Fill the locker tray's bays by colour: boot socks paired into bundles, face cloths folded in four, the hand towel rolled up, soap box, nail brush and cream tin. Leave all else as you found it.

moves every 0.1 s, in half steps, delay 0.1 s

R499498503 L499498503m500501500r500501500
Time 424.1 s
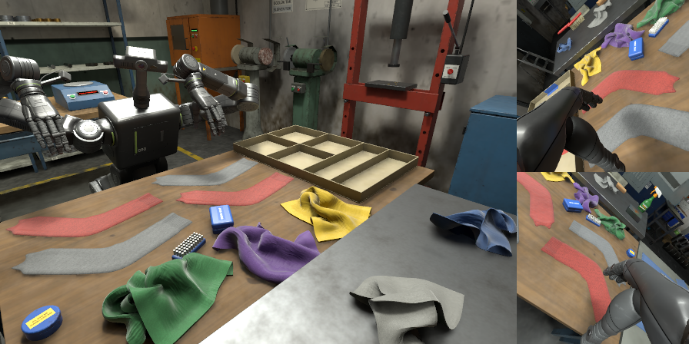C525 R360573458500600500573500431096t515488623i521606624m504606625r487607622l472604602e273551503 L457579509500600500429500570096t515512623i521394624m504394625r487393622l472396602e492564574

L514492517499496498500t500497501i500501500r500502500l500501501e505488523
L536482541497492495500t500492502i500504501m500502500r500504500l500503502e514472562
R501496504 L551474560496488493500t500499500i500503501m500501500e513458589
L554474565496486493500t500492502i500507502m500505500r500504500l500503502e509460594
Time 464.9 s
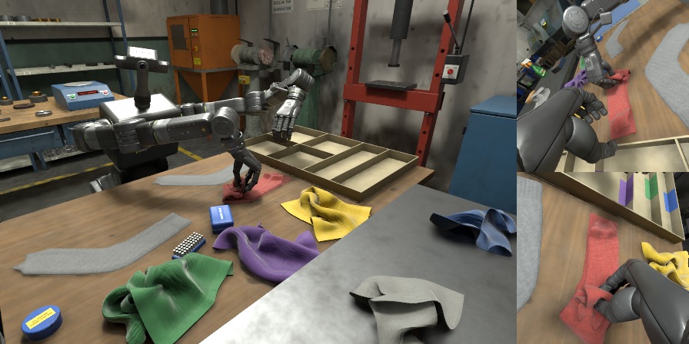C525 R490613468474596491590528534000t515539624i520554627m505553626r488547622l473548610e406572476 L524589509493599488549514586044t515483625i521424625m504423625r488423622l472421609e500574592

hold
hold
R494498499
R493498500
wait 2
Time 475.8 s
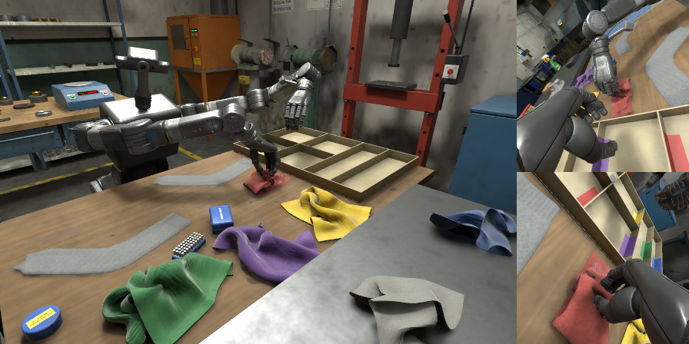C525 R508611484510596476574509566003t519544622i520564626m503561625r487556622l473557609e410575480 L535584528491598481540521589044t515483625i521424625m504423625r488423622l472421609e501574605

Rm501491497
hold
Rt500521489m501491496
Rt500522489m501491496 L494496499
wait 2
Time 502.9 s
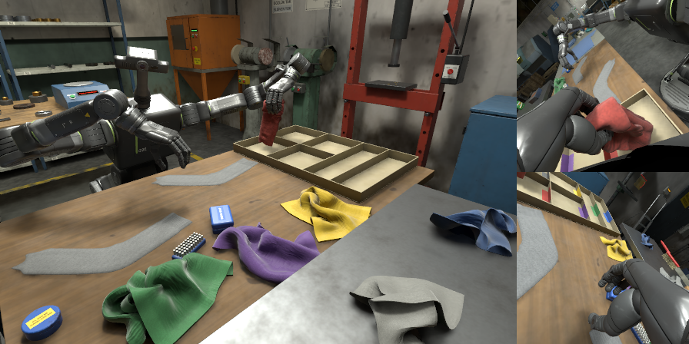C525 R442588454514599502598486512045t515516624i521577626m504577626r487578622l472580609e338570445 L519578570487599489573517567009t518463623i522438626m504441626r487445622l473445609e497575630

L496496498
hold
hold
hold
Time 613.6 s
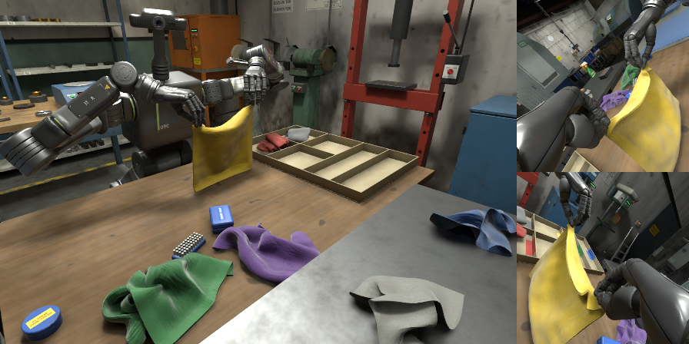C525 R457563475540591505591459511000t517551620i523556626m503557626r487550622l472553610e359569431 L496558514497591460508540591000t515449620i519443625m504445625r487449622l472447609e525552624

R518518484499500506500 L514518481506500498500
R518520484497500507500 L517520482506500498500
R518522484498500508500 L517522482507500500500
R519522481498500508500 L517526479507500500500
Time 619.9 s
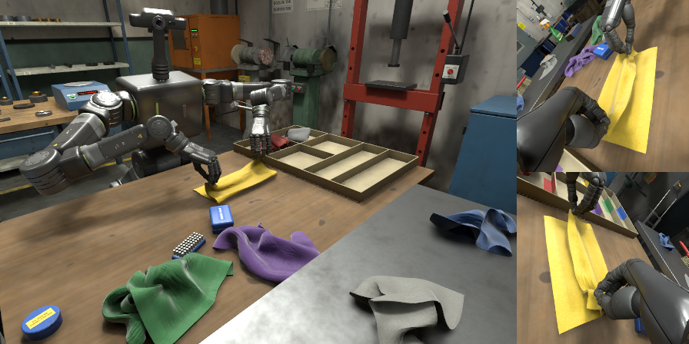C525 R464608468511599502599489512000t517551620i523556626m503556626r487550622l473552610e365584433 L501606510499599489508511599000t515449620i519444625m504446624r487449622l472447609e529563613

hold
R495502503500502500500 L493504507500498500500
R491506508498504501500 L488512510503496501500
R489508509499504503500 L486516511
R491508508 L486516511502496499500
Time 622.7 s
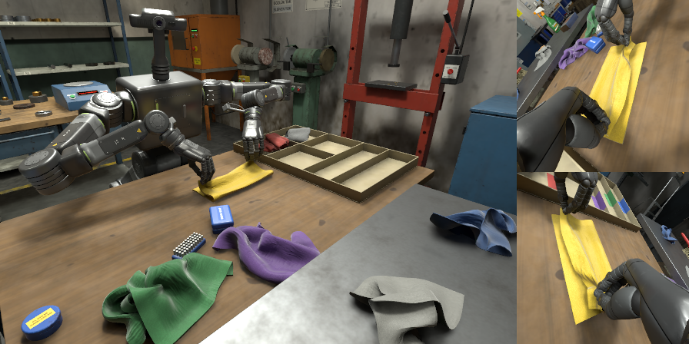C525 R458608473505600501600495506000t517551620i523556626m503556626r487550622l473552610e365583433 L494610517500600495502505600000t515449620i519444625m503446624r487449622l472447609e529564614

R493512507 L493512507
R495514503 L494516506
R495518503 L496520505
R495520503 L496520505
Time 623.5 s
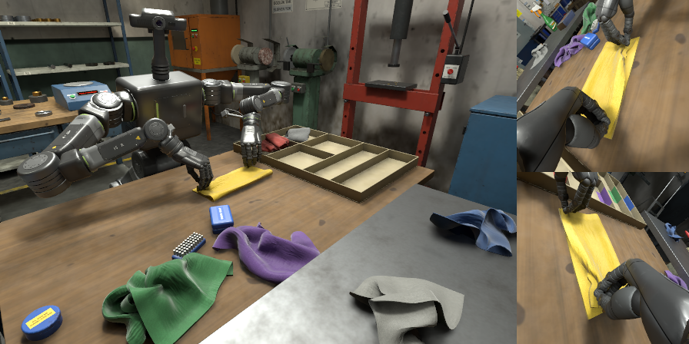C525 R456615475505600501600495506000t517551620i523556626m503556626r487550622l473552610e362586434 L492616519500600494503506600000t515450620i519444625m503446624r487449622l472447609e528567616

hold
hold
hold
R500498500
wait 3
R496500501t502515492i497485493m501492496l500501500 L499502503t503485492i500515494m501506497
R493500500t500504498i498491496m501495497r500503500l499504500 L501502504t502496498i500508497m501502499r500497500l500497500
R490500499t499486503i499503499m501504499r501507500l499512500 Lt501512503i501499499m501495500r500493499l500493500
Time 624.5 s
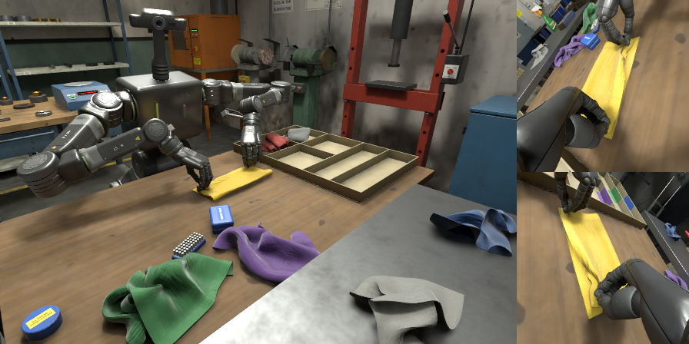C525 R456615475505600501600495506000t516551620i521556626m503556626r487550622l473552610e362586434 L492616519500600494503506600000t515450620i520444625m504446624r487449622l472447609e528567616

R491500501t499486504i500501500m501501500r500507500l500505500 L499502506t500515504i501498500m500496501r500493500
R491500501t499479504i499507500m501508500r500510500l500507499 L499502506t500521504i501491501m500490501r500490500l500491500
R491498501t499488502i500505500m500505500r500505500 L499500506t500513502i501494501m500494501r500495500l500495500
R491494501t500490501i500510500m500510500r500509500l501507500 L499496506t500510501i501489501m500489501r500492500l500492500
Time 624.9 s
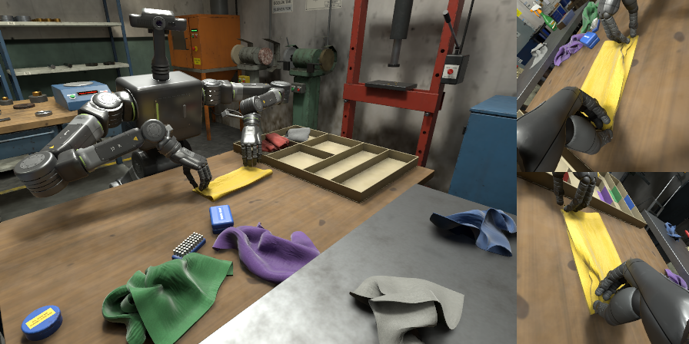C525 R454615474505600501600495506011t515534624i521560625m504560625r487560622l472561609e360586434 L492617520500600495502505600013t515467624i521439625m504439625r487439622l472438609e528567617

R491490501t500490500i500515500m500515500r500512500l500510501 L498490504t500501500i501494500m500494500r500497500l500497500
R493484500i499515499m500515499r500509500l500511500 L498482501t500504500i500491500m500491500r500494500l500493500
R496476501i499512499m500511499r500507500l500508500 L498476501t500502500i500498500m500498500r500497500l500497500
R498468497m500504500e503478493 L500470500t500505500i499498500m500498500r500495500l500495500
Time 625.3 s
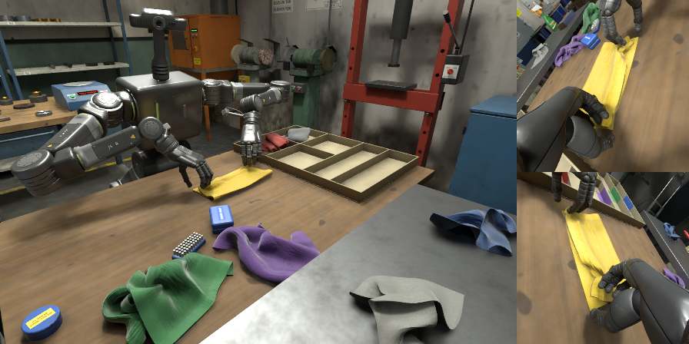C525 R453613474505600501600495506038t515523624i521576625m504576624r487571622l472572609e359585434 L492614520500600495502505600028t515473624i522430625m504429625r487433621l472431609e527566618

R498464494t500498500i500498501m500497501l500502500 L501468497t500504500l500496500
R498466487499502498500i501494501m500495501 L503470491500510500500i500499500r500497500
R500468481t500501500i501500501m500501501r500501500l500502500 L507474486500522500500t500503500i500498500m500499500r500497500l500497500e503482491
R500468474501502497500t501506499i500499500m500501500l500501500 L510476482500528500500
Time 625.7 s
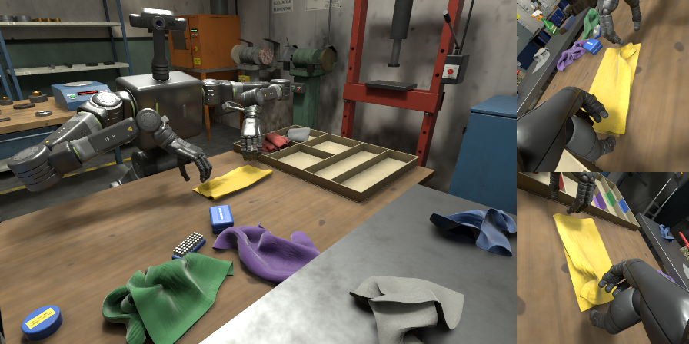C525 R453606472506600500600494506039t515521624i521575625m504575625r487573622l472575609e359581433 L493608519499600495507505600033t515477624i521429625m504429625r487429622l472427609e528564617

R498466471499502496500t500499500i500498500m500499500r500501500l500501500 L510476479500528500500t500503500i500498500m500498500r500498500l500498500
R496466469499502496500i500497500 L510476479500526500500t500502500
R496470472499502496500r500501500l500501500 L509476480500526500500t500502500i500498500m500498500r500498500l500498500
R498472471499504496500t500497500 L509480480500528500500
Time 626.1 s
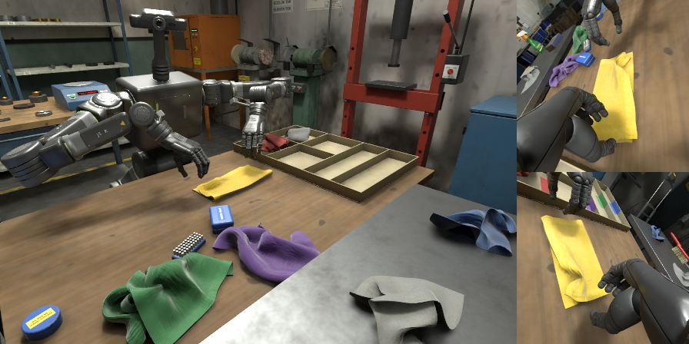C525 R453600466508600500600492504038t515521624i521574625m504575625r487574622l472576609e356578433 L495604514498600495527505596038t515480624i521427625m504427625r487427622l472425609e529561614

R496472469 L509484480499528498500
R497474466501500497500 L508490483499526498500
R497476466501496497500 L507498486500524500500t500501500i500499500m500499500r500499500l500499500
R496478464501494497500 L506504487502524499500
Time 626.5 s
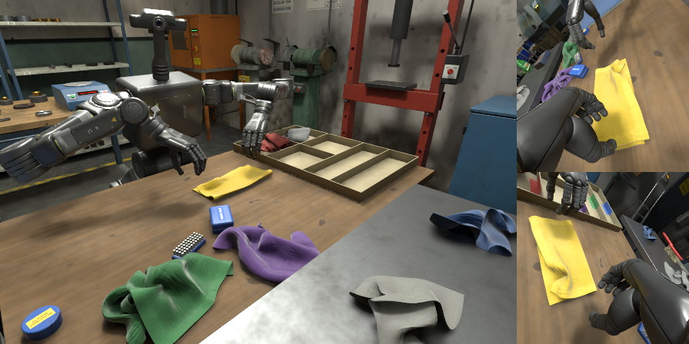C525 R452595459511599501599489504040t515519624i521574625m504574625r487575622l472577609e353575433 L497601510498600495545505589040t515480624i521426625m504426625r487425622l472423609e530561608

R496478464501494497500 L505506485502524499500
R495480463501494497500 L503506486502524499500
R493482464501494497500 L501506487500524500500t500501500
R493482464499494498500 L502508489500524500500
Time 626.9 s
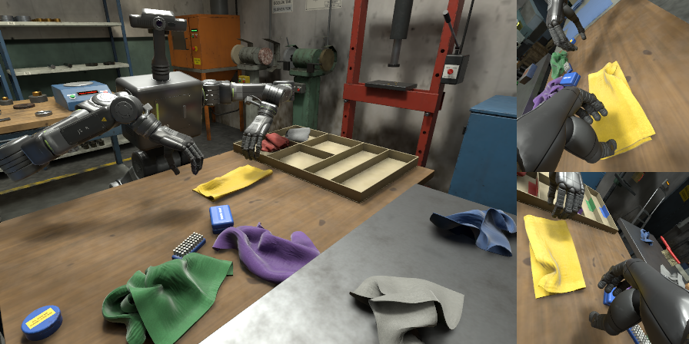C525 R452591451513599502599487508040t515519624i521574625m504574625r487575622l472577609e350574434 L498603507498600497560504580041t515481624i521425625m504425625r487424622l472423609e531563602

R494482468499494498500 L502508489502522499500
R497486481 L502504492
L501500497500504500500e500494493
L499498503
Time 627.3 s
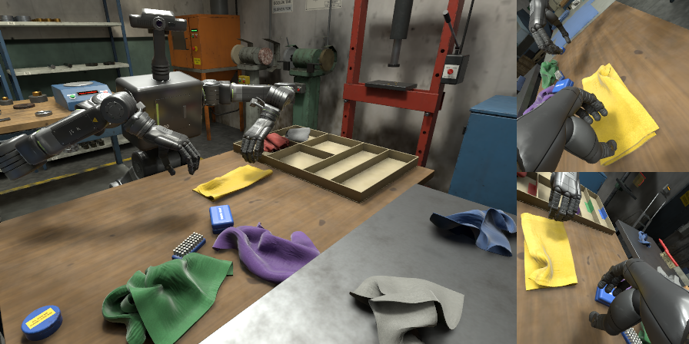C525 R451588445513599502598486511040t515519624i521574625m504574625r487575622l472577609e349573434 L499605504498600498569503572042t515482624i521425625m504425625r487424622l472423609e532565597

hold
hold
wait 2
R501498504 L501500502
hold
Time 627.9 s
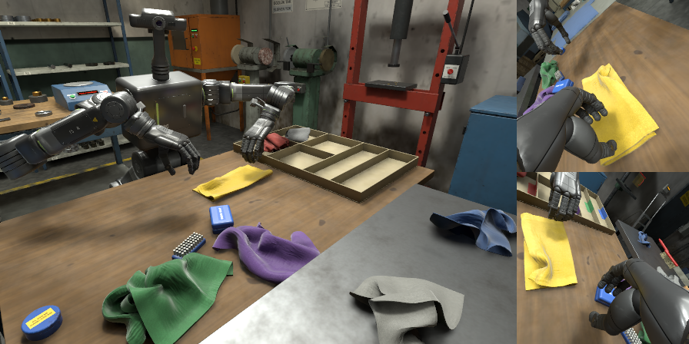C525 R451588445513599502598486511040t515519624i521574625m504574625r487575622l472577609e349573434 L499605505498600498570503572042t515482624i521425625m504425625r487424622l472423609e532564597

R499498503
hold
L498498501
L496508501
L493528500
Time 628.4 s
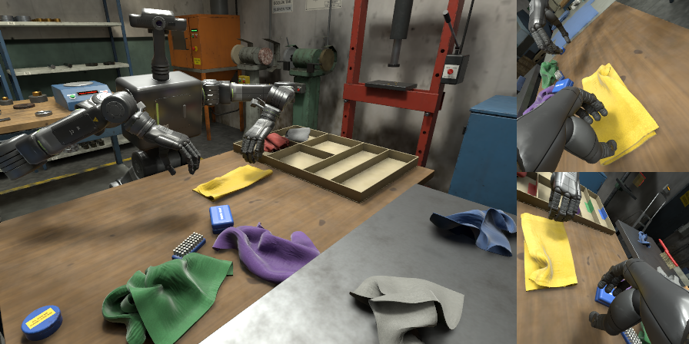C525 R451588446514599502598486511040t515519624i521574625m504574625r487575622l472577609e349573434 L499605504498600498570503572042t515482624i521425625m504425625r487424622l472423609e532564597

L490544499
L490548499
L492540498
L494528502
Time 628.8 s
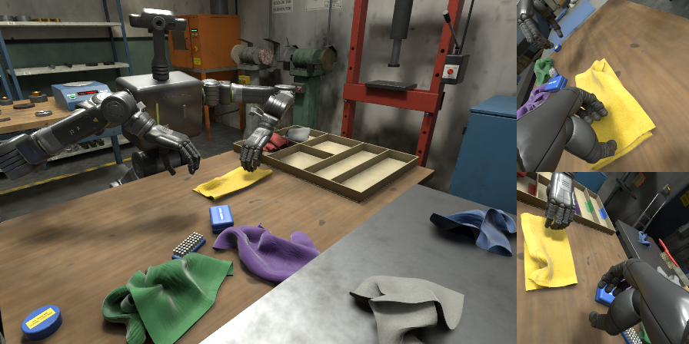C525 R451588445513599502598486511040t515519624i521574625m504574625r487575622l472577609e349573434 L497614504497600498570503572042t515482624i521425625m504425625r487424622l472423609e531567597

L498516501
L501514502
L501512502t501497500i500502500m500501500r500505500l500505500
Lt501490498i500505499m500503499r500506500l500506500
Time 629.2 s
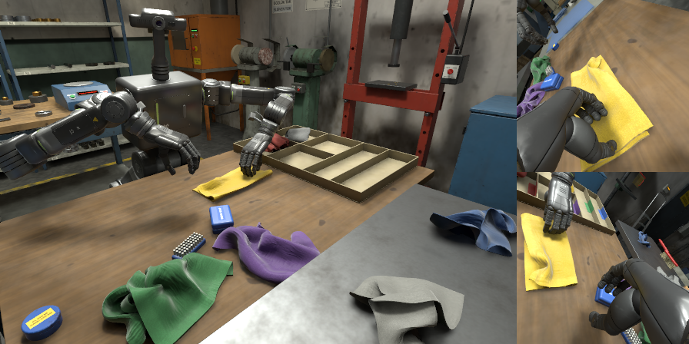C525 R451588446514599502598486511040t515519624i521574625m504574625r487575622l472577609e349573434 L497617504498600498570503572042t515482624i521425625m504425625r487424622l472423609e531570596

Lt502481496i500509498m500505498
L498506501498500501500t503471492i499514497m500508498r500503500
Lt503474492i499514497m500508499r500502500l501502500
L499504503498500501500t502481494i500513497m500507499r500504500l501504500
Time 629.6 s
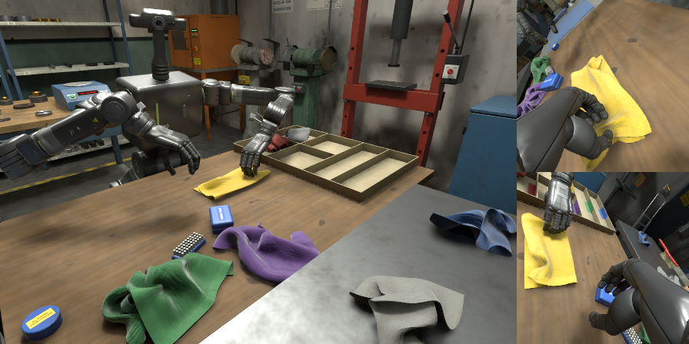C525 R451588445513599502598486511040t515519624i521574625m504574625r487575622l472577609e349573434 L497618503497600497570504572013t516461620i521434624m504431623r487431622l472428609e531570596

L499502503i500511497m500507499r500505500l500505500
Lt501489496i500512497m500507499r500505500l500505500
L498504501500500500500t501488495i499513497m500508499r500505500l500504500
Lr500504500l500504500
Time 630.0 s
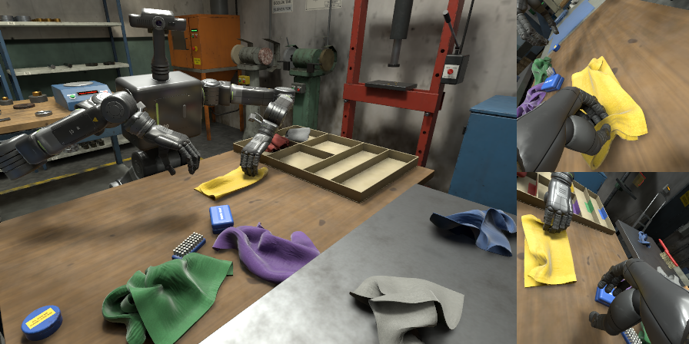C525 R451588446514599502598486511040t515519624i521574625m504574625r487575622l472577609e349573434 L497618503497600496570505572006t517456619i521437624m504435624r487435622l472433610e531570597

L498504501498500501500t501486494i500513496m501508498r500503500l500503500
Lt501485494i500514496r500503500l500503500
Lm501508498r500503500
Lt501484493i499515495l500502500
